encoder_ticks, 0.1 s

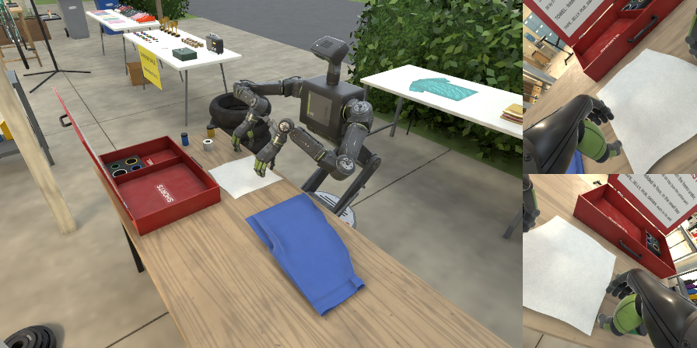R joints 88 36 -83 114 59 -92 82, 483 -108 76, -8 1 -100, 99 -13 -8, 41, tips 15 20 124, 21 76 125, 4 77 125, -13 79 122, -28 83 109. L joints 63 28 -50 106 45 -100 47, 516 108 74, -9 1 -100, -99 13 9, 41, tips 15 -19 124, 21 -74 125, 4 -77 125, -13 -79 122, -27 -81 110. Torso joints 299. Base. Camera 1231 1043 890, -48 -65 -58, -81 59 0
3051,2460,1100,3339,2714,999,2983,41,15,20,124,21,76,125,4,77,125,-13,79,122,-28,83,109,2762,2369,1483,3253,2558,907,2584,41,15,-19,124,21,-74,125,4,-77,125,-13,-79,122,-27,-81,110,299,0,0,2048

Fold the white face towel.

3060,2455,1079,3287,2705,1060,2931,48,15,15,124,21,78,126,4,78,125,-13,79,122,-28,81,109,2764,2361,1476,3229,2528,922,2596,47,15,-15,124,21,-78,125,4,-78,125,-13,-80,122,-27,-81,109,296,0,0,2048
